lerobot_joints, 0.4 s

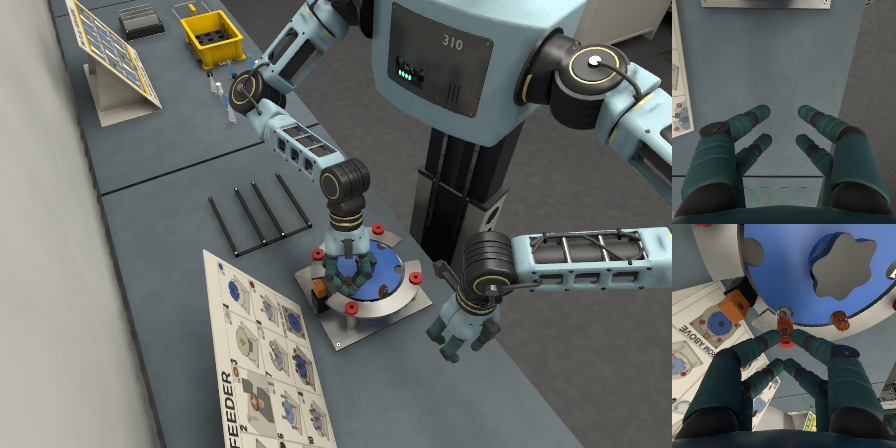R joints 48 22 -84 110 -142 77 128, 373 46 982, 23 26 -94, -74 67 0, 8, tips 18 -10 130, 19 14 131, -19 6 130, -19 -6 130. L joints 65 77 -86 128 72 -77 35, 352 281 1031, 0 0 -100, -95 31 0, 28, tips 19 22 131, 19 -22 132, -19 -22 131, -19 22 131. Torso joints 877. Base. Camera 742 396 1753, -46 -47 -76, -70 71 -2
{"right_j1.pos": 48.0, "right_j2.pos": 22.2, "right_j3.pos": -83.6, "right_j4.pos": 110.2, "right_j5.pos": -142.1, "right_j6.pos": 76.8, "right_j7.pos": 127.7, "right_grip.pos": 7, "right_thumb_x.pos": 18.5, "right_thumb_y.pos": -10.4, "right_thumb_z.pos": 130.1, "right_index_x.pos": 18.6, "right_index_y.pos": 14.1, "right_index_z.pos": 131.1, "right_middle_x.pos": -18.6, "right_middle_y.pos": 5.9, "right_middle_z.pos": 130.1, "right_ring_x.pos": -18.6, "right_ring_y.pos": -6.4, "right_ring_z.pos": 130.1, "left_j1.pos": 64.6, "left_j2.pos": 77.4, "left_j3.pos": -86.3, "left_j4.pos": 128.2, "left_j5.pos": 72.4, "left_j6.pos": -77.1, "left_j7.pos": 34.6, "left_grip.pos": 25, "left_thumb_x.pos": 18.9, "left_thumb_y.pos": 22.1, "left_thumb_z.pos": 131.1, "left_index_x.pos": 18.6, "left_index_y.pos": -22.2, "left_index_z.pos": 131.7, "left_middle_x.pos": -18.6, "left_middle_y.pos": -21.7, "left_middle_z.pos": 131.5, "left_ring_x.pos": -18.6, "left_ring_y.pos": 21.7, "left_ring_z.pos": 131.4, "t1.pos": 876.9, "forward.pos": 0.0, "left.pos": 0.0, "turn_left.pos": 0.0}

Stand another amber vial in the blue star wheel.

{"right_j1.pos": 47.8, "right_j2.pos": 22.2, "right_j3.pos": -83.6, "right_j4.pos": 109.8, "right_j5.pos": -141.9, "right_j6.pos": 76.4, "right_j7.pos": 127.5, "right_grip.pos": 0, "right_thumb_x.pos": 18.5, "right_thumb_y.pos": -6.1, "right_thumb_z.pos": 128.7, "right_index_x.pos": 18.6, "right_index_y.pos": 6.0, "right_index_z.pos": 128.0, "right_middle_x.pos": -18.6, "right_middle_y.pos": 0.1, "right_middle_z.pos": 127.4, "right_ring_x.pos": -18.6, "right_ring_y.pos": -0.3, "right_ring_z.pos": 127.4, "left_j1.pos": 64.6, "left_j2.pos": 77.4, "left_j3.pos": -86.3, "left_j4.pos": 128.2, "left_j5.pos": 72.4, "left_j6.pos": -77.1, "left_j7.pos": 34.6, "left_grip.pos": 25, "left_thumb_x.pos": 18.9, "left_thumb_y.pos": 21.9, "left_thumb_z.pos": 131.1, "left_index_x.pos": 18.6, "left_index_y.pos": -23.1, "left_index_z.pos": 131.6, "left_middle_x.pos": -18.6, "left_middle_y.pos": -21.4, "left_middle_z.pos": 131.4, "left_ring_x.pos": -18.6, "left_ring_y.pos": 21.2, "left_ring_z.pos": 131.4, "t1.pos": 876.9, "forward.pos": 0.0, "left.pos": 0.0, "turn_left.pos": 0.0}
